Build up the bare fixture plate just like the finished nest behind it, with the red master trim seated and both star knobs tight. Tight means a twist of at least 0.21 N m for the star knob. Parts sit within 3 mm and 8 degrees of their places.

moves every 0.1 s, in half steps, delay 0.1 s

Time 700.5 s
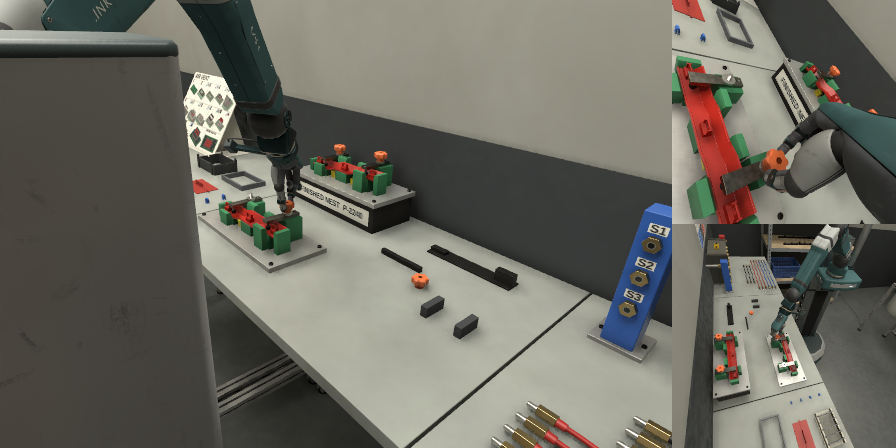C524 R473587474500600500529500596014t517527624i515569625m507543572e450473385

Rt492497500i507502500
Rt484502500i514497500
Rt482507500i517493500
Rt487509500i512492500
Rt496509500i504492500
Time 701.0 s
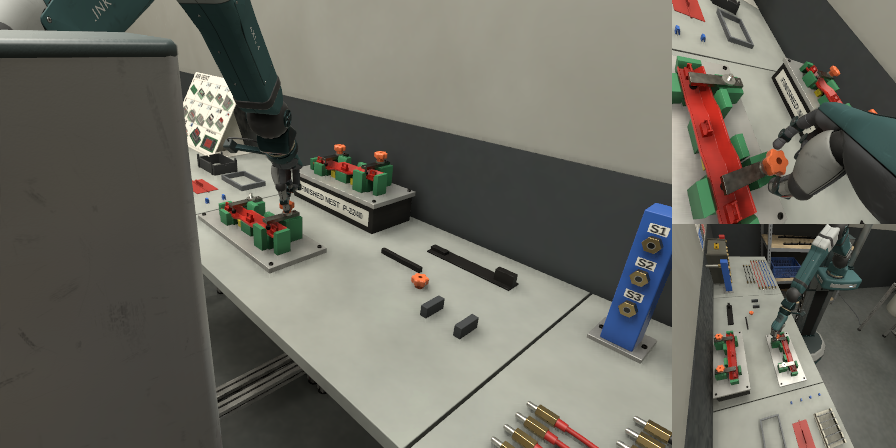C524 R473587474500600500529500596014t500527624i531568625m507543572e450473385

Rt504510500i497491499
Rt507510499i494491498
Rt507505500i495494499
Rt507503500i495496499
Rt508502499i495496498
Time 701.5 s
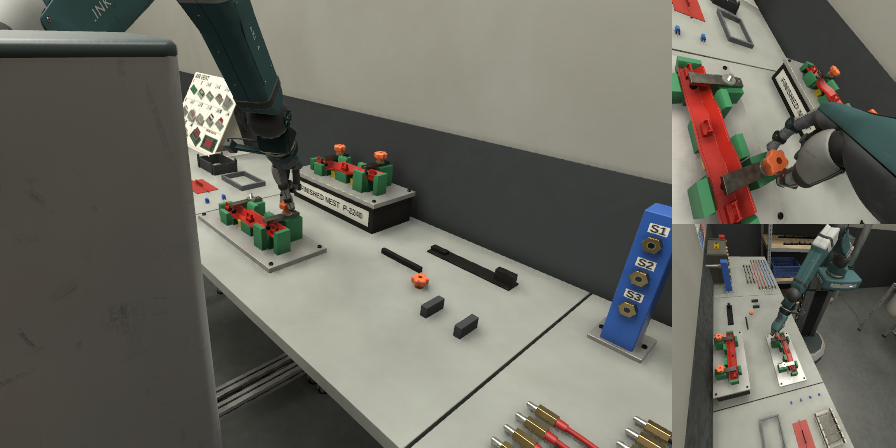C524 R473587474500600500529500596003t500534624i530561625m507543572e450473385

Rt510503499i494497498
Rt511503499i493497498
Rt511504498i492496498
Rt511505498i492495498
Rt510506498i493494498
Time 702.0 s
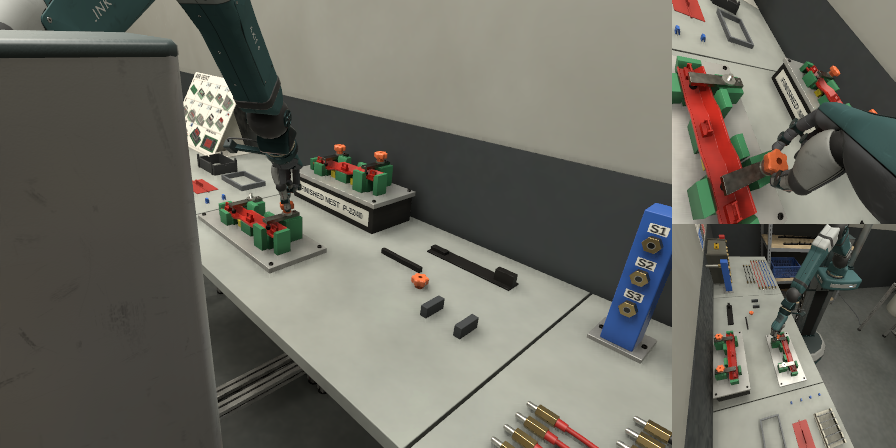C524 R473587474500600500529500596010t509529624i521566625m507543572e450473385

Rt509507498
Rt505498500i497502500
Rt503495500i499505500
Ri499505500
Rt495497500i504503500
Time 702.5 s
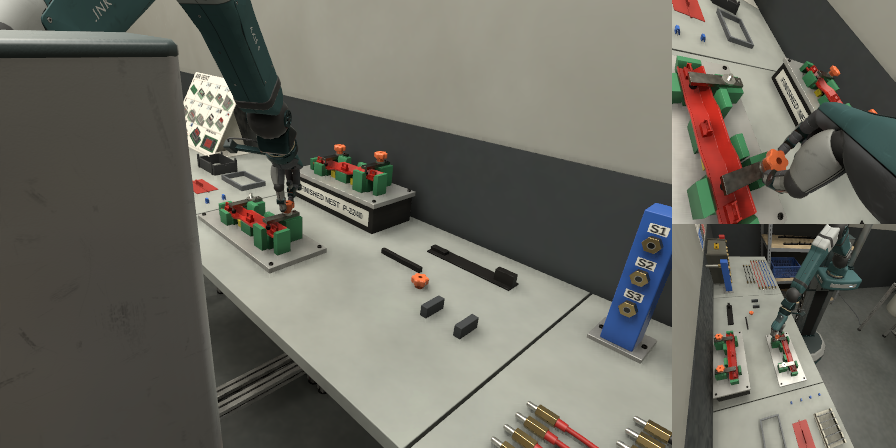C524 R473587474500600500529500596016t517525624i514570625m507543572e450473385

Rt487501500i511499500
Rt482505500i517494500
Rt484508500i515492500
Rt493509500i508492500
Rt501510499i499492499
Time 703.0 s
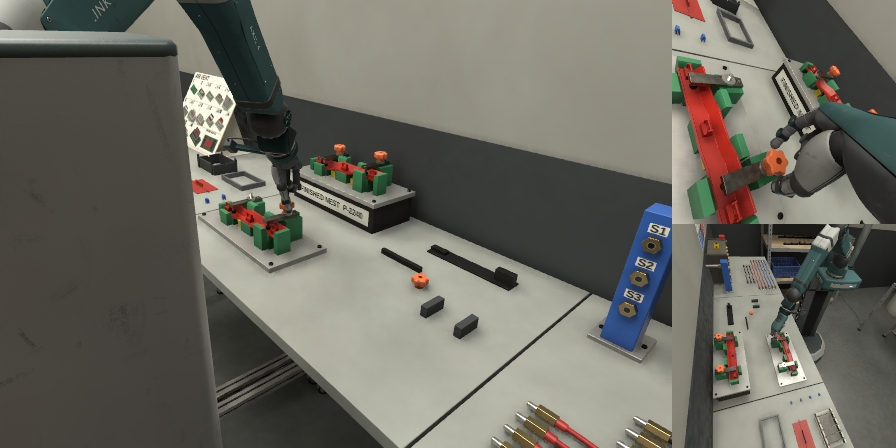C524 R473587474500600500529500596011t498528625i532566625m507543572e450473385

Rt507510499i495491498
Rt508506500i495493499
R500500500i496495499
Rt507503500i495496499
Rt509503499i494497498
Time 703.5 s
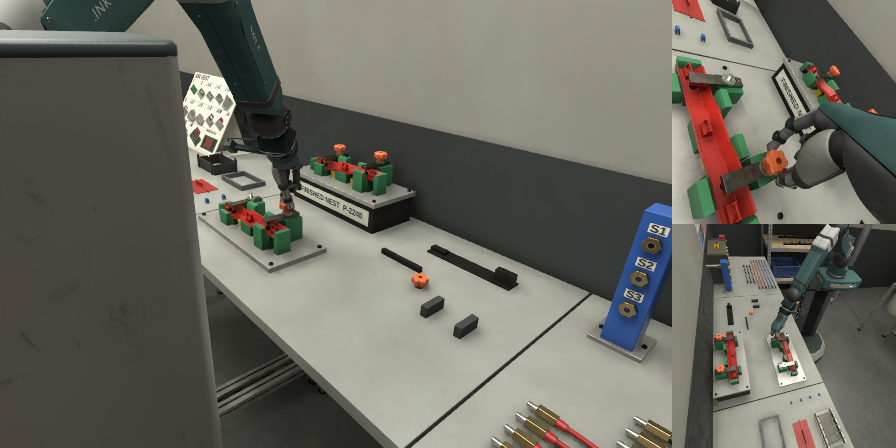C524 R473587474500600500529500596003t501534624i530561625m507543572e450473385

Rt510502499i493497498
Rt511503499i492497498
Rt512504498i492496498
Rt511505498i492495498
Rt510506498
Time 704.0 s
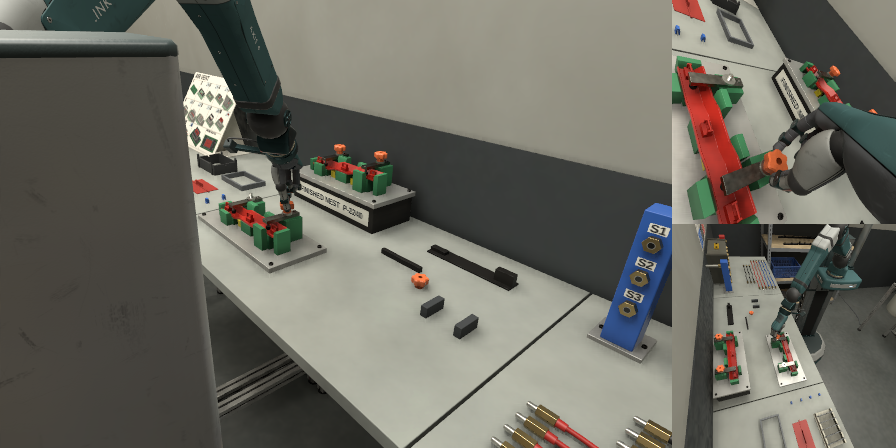C524 R473587474500600500529500596011t510529624i520567625m507543572e450473385

Rt506499500i497501500
Rt504497500i499503500
Rt503495500i499505500
Rt498496500i501504500
Rt490498500i508501500
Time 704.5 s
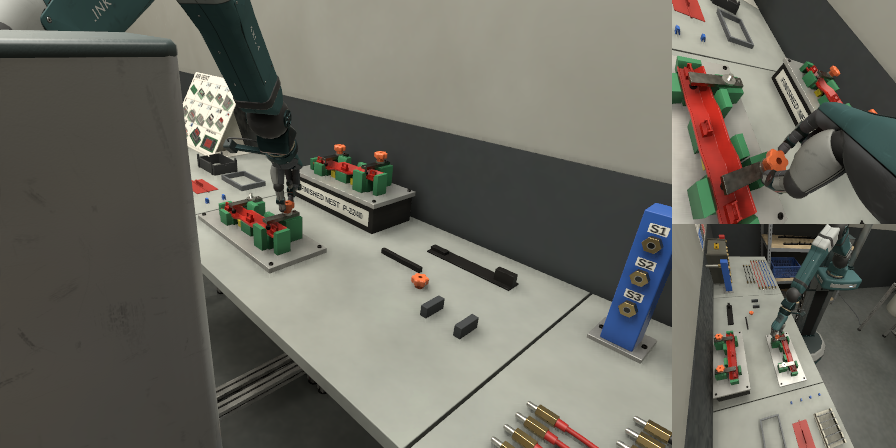C524 R473587474500600500529500596017t518524624i515571625m507543572e450473385

Rt483503500i515496500
Rt482508500i516492500
Rt489509500i511492500
Rt498510499i502492499
Rt505510499i496491498
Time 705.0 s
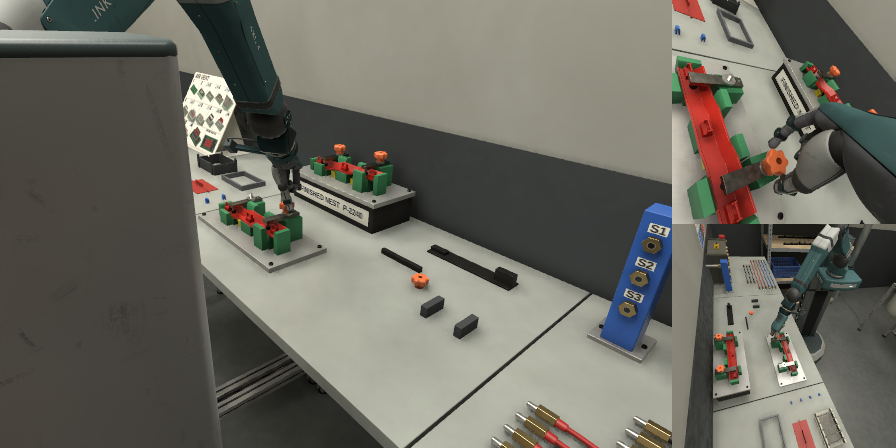C524 R473587474500600500529500596008t497530625i533564625m507543572e450473385

Rt507509499i494491498
Rt507504500i496495499
Rt507503500i495496499
Rt509502500i495497499
Rt510502499i494497498
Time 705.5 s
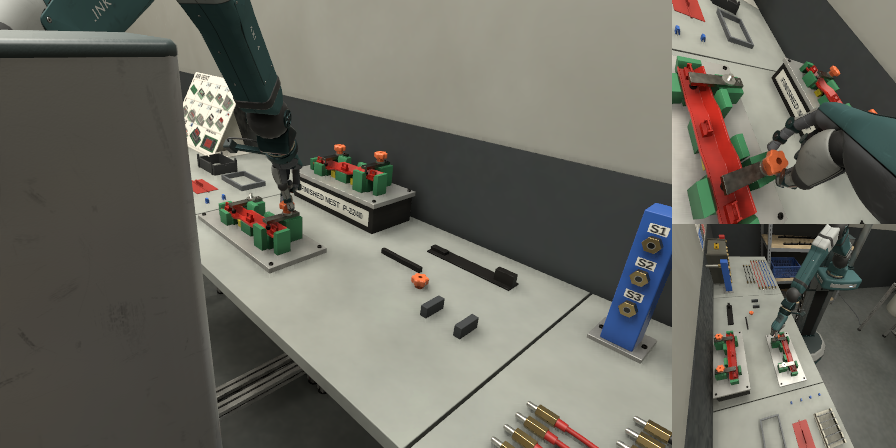C524 R473587474500600500529500596004t501534624i529562625m507543572e450473385

Rt511503499i493497498
Rt512504498i492496498
Rt512505498i492495498
Rt510506498i493494498
Rt508507498
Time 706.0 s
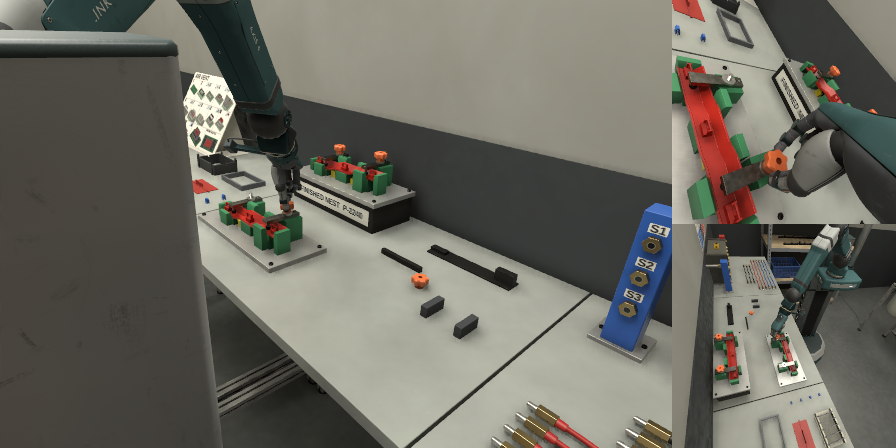C524 R473587474500600500529500596011t512528624i518567625m507543572e450473385

Rt504498500i497502500
Rt503495500i499505500
Rt501495500i500505500
Rt494497500i506503500
Rt486501500i513499500
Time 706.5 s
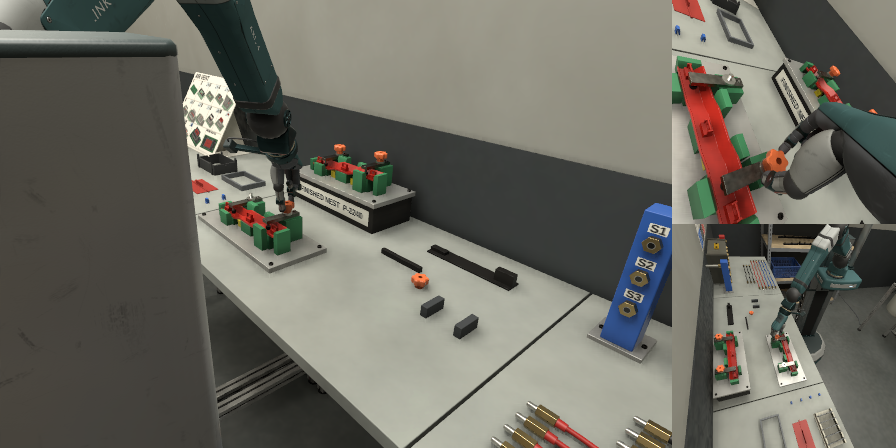C524 R473587474500600500529500596019t516523624i516572625m507543572e450473385

Rt482506500i517494500
Rt486509500i513491500
Rt494509500i505491500
Rt502510499i498491499
Rt507510499i495491498
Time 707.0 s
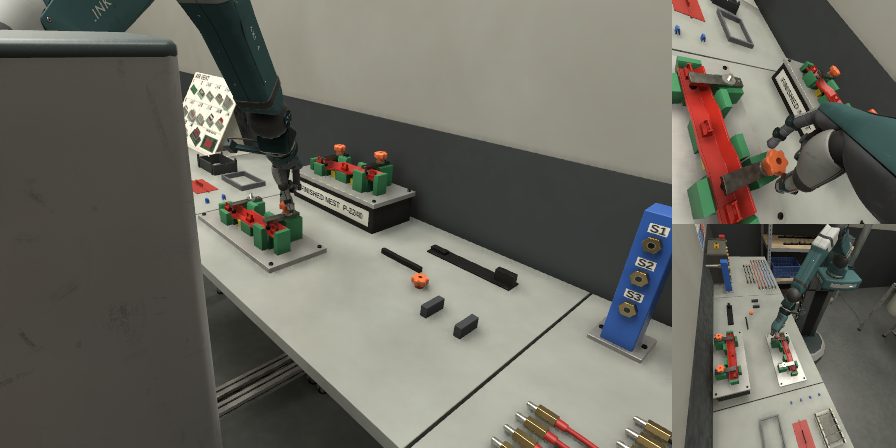C524 R473587474500600500529500596006t498532624i533563625m507543572e450473385

Rt507506500i495494499
R500500500t507503500
Rt508503500i495496499
Rt509502499i494497498
Rt510503499i492497498
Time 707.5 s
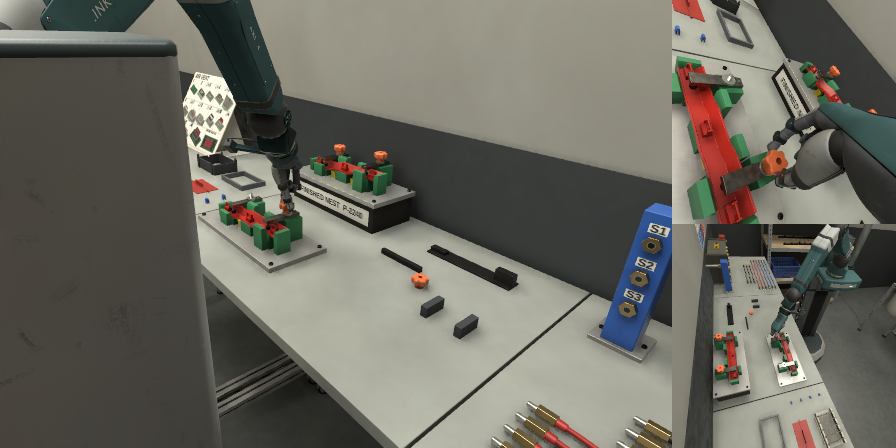C524 R473587474500600500529500596005t502533624i529562626m507543572e450473385

Rt512503498i492497498
Rt512504498i492496498
Rt511506498i493494498
Rt509507498
Rt505499500i497501500
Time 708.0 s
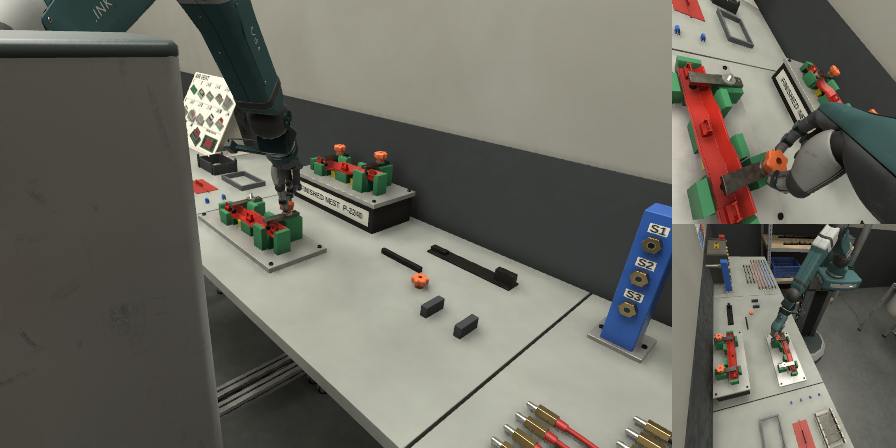C524 R473587474500600500529500596012t514528624i517567625m507543572e450473385

Rt503496500i498504500
Rt502495500i499505500
Rt497496500i503504500
Rt489499500i510501500
Rt483505500i516495500
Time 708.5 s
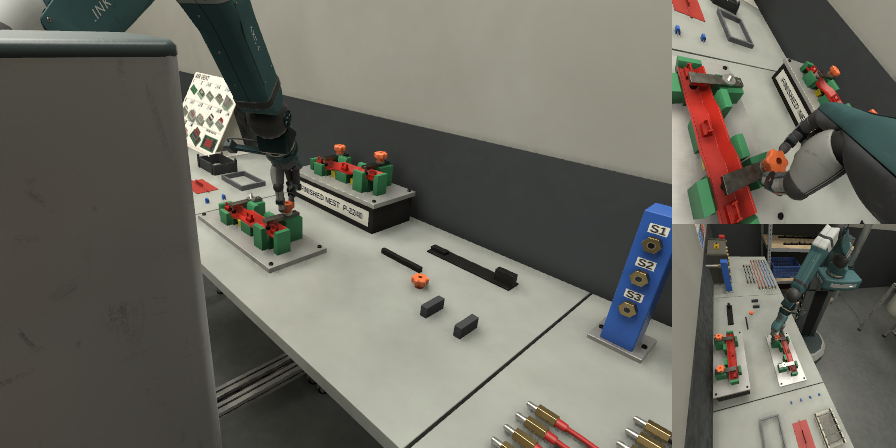C524 R473587474500600500529500596019t515523624i516572625m507543572e450473385

Rt483508500i516492500
Rt490509500i509491500
Rt499509500i500491499
Rt506510499i495491498
Rt507509499i494492498
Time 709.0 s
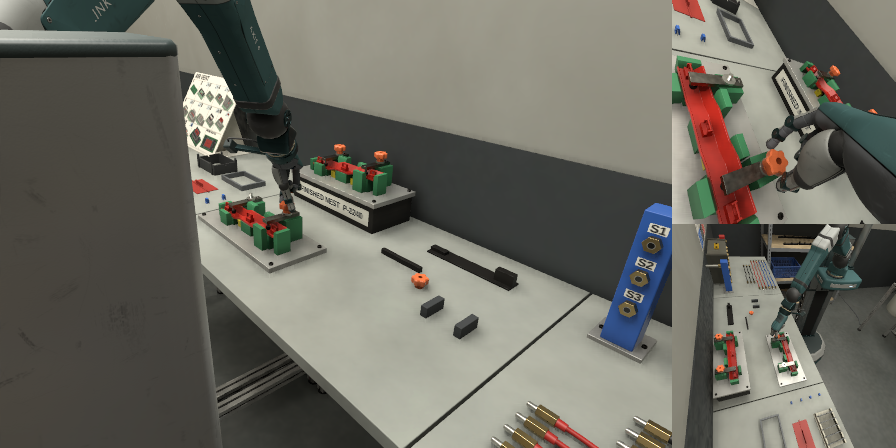C524 R473587474500600500529500596004t498533625i532561625m507543572e450473385

Rt507504500i496495499
R500500500t508503500i496496499
Rt509502499i495497498
Rt510502499i493497498
Rt511503498i492497498
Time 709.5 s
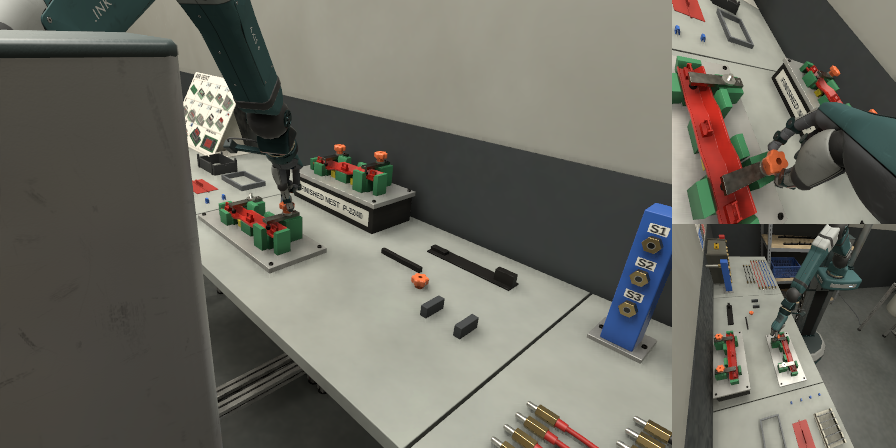C524 R473587474500600500529500596006t503532624i528563625m507543572e450473385

Rt512504498i492496498
Rt511505498i492495498
Rt510506498
Ri497493499
Rt504497500i498503500
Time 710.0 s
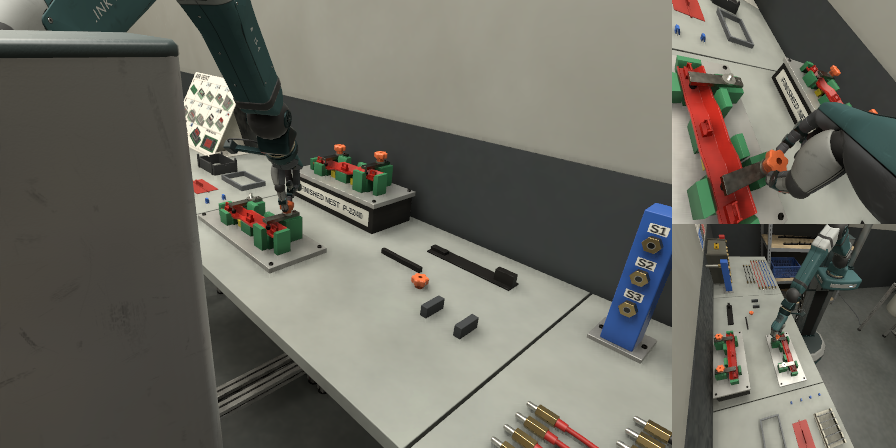C524 R473587474500600500529500596012t514528624i516567625m507543572e450473385

Rt503495500i499506500
Rt500495500i500505500
Rt493498500i507502500
Rt485503500i514497500
Rt482507500i517493500
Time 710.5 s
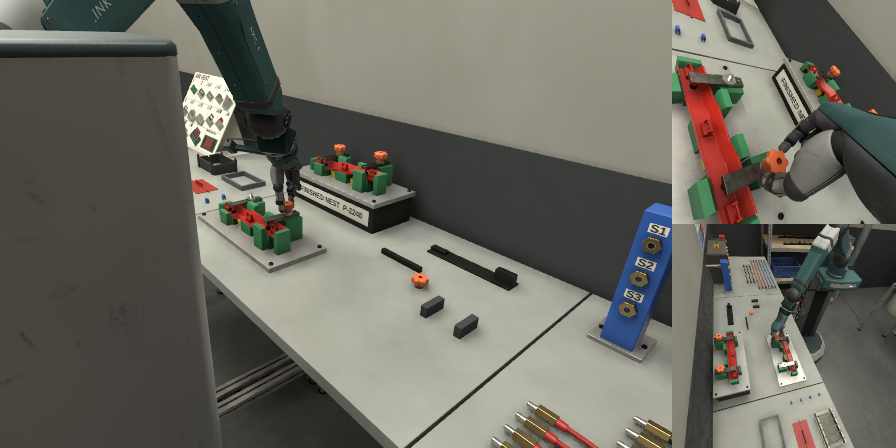C524 R473587474500600500529500596019t513523624i519572625m507543572e450473385

Rt487509500i512492500
Rt496509500i504492499
Rt504509500i497491499
Rt507509499i494491498
Rt507505500i495494499
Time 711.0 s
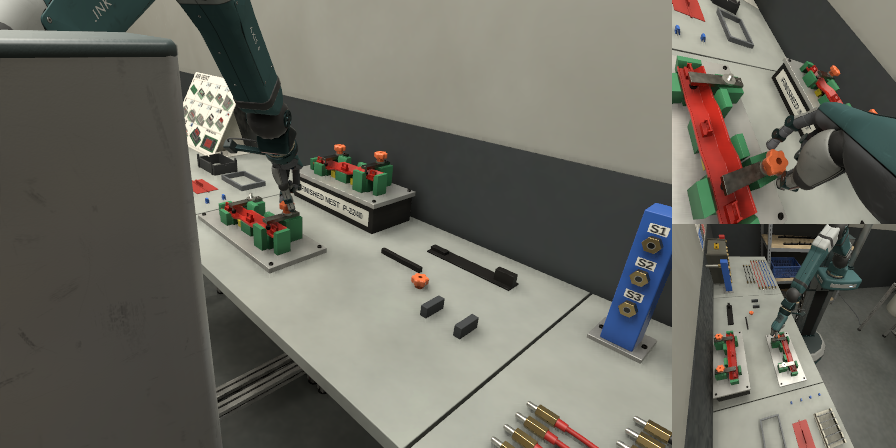C524 R473587474500600500529500596003t500534624i531561625m507543572e450473385

Rt507504500i496496499
Rt508503500i495496499
Rt510503499i494497498
Rt511503499i493497498
Rt512504498i492497498
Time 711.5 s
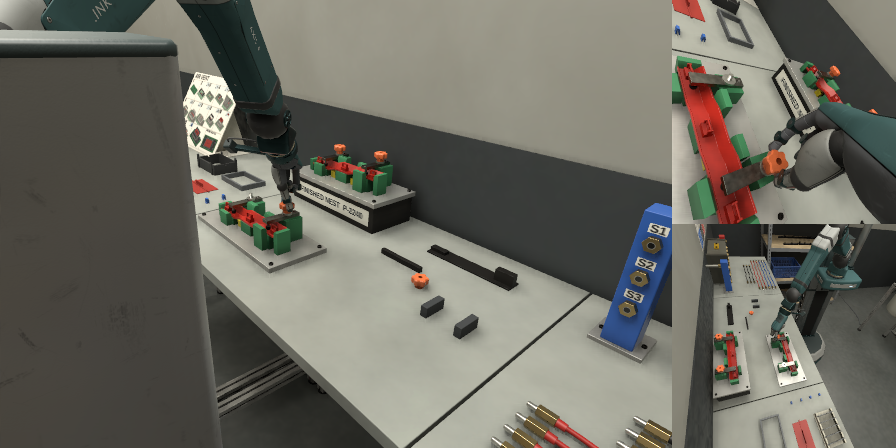C524 R473587474500600500529500596007t504531624i526564625m507543572e450473385

Rt512505498i492495498
Rt511506498i493494498
hold
Rt504499500i497502500
Rt503496500i498505500
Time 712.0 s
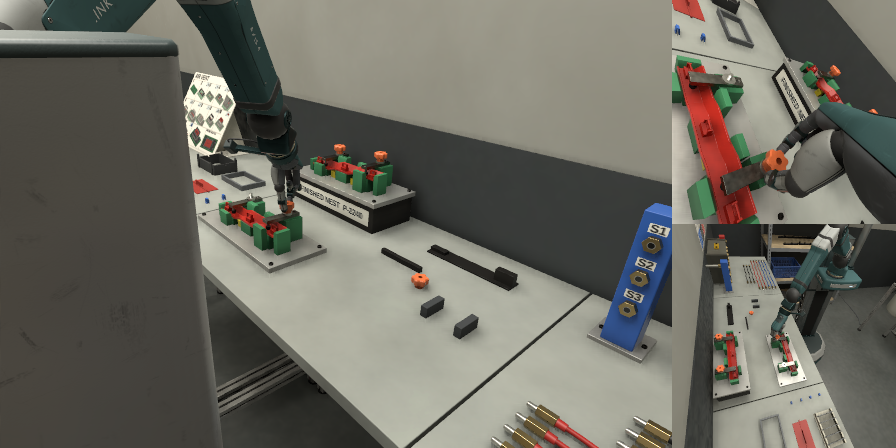C524 R473587474500600500529500596012t515528624i515567625m507543572e450473385

Rt502495500i499505500
Rt496496500i504503500
Rt488500500i512499500
Rt482506500i517495500
Rt484509500i515492500
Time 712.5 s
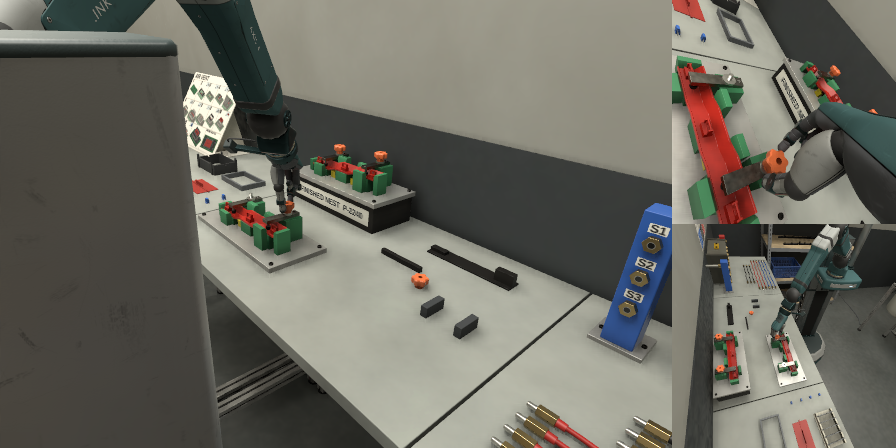C524 R473587474500600500529500596019t509523624i522571625m507543572e450473385

Rt492509500i507492500
Rt501509499i499491499
Rt506510499i494491498
Rt508506500
Rt507504500i496495499
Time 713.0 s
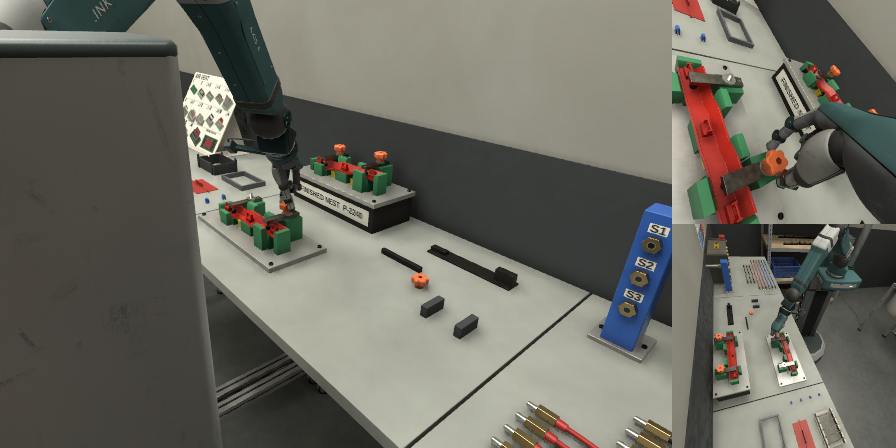C524 R473587474500600500529500596002t500535624i531561625m507543572e450473385

Rt508503500i496496499
Rt509503499i494497498
Rt510503499i493497498
Rt511503498i492497498
Rt512504498i492496498
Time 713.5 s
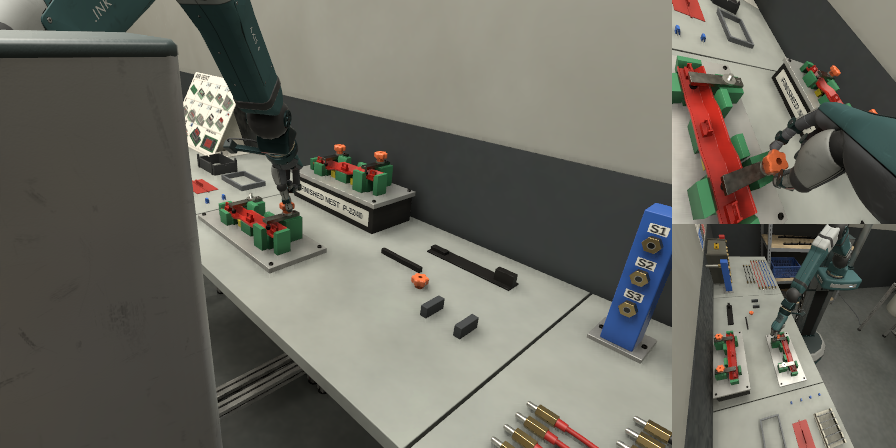C524 R473587474500600500529500596008t505531624i525565625m507543572e450473385

Rt511505498i492495498
Rt510507498
Rt506499500i497501500
Rt504497500i499504501
Rt503495500i499505501
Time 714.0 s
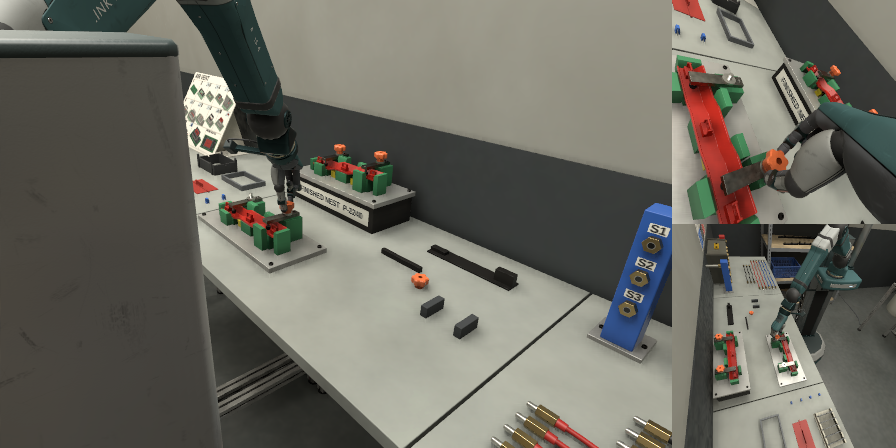C524 R473587474500600500529500596014t516526624i515569625m507543572e450473385

Rt498496500i501504500
Rt490499500i508501500
Rt483504500i515496500
Rt482508500i516492500
Rt489509500i511492500
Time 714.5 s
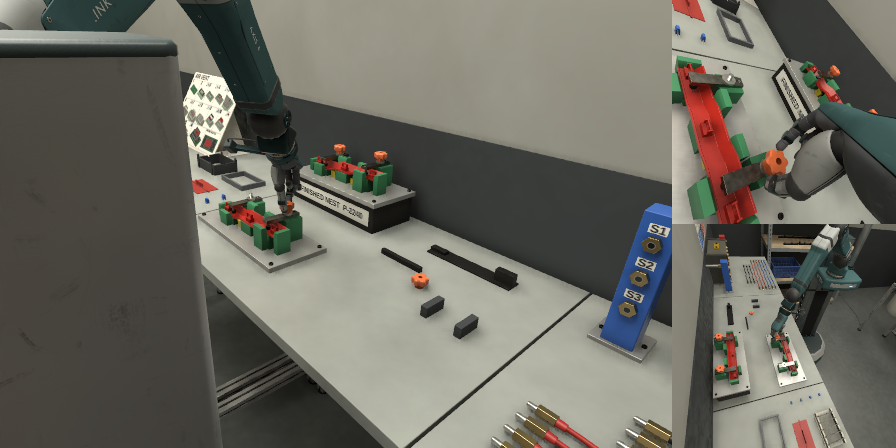C524 R473587474500600500529500596014t502526625i529568626m507543572e450473385

Rt498509500i502492499
Rt505510499i496491498
Rt507509499i494491498
Rt507505500i495495499
R500500500t508503500
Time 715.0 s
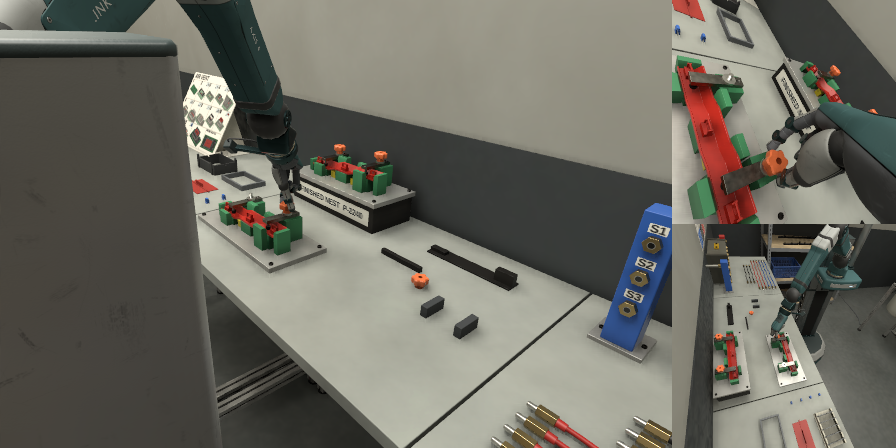C524 R473587474500600500529500596002t499535624i530561625m507543572e450473385

Rt509503499i495496498
Rt510503499i494497498
Rt511503499i492497498
Rt512504498i491496498
Rt513505498i492495498
